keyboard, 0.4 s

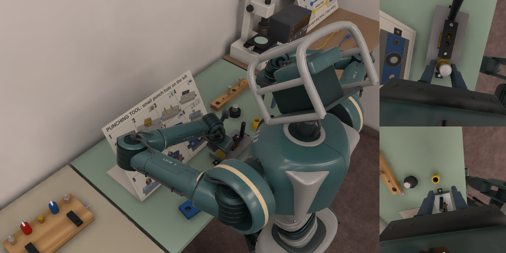R 308 904 1031, 0 100 -1, 75 -1 -67, 42. L 132 1010 877, 26 92 29, 74 0 -67, 37. Base. Camera 1066, 1 71 70, 100 -1 0

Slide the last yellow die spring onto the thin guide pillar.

R> a5 f8 w4 z7 L> a1 r13 s1 z7
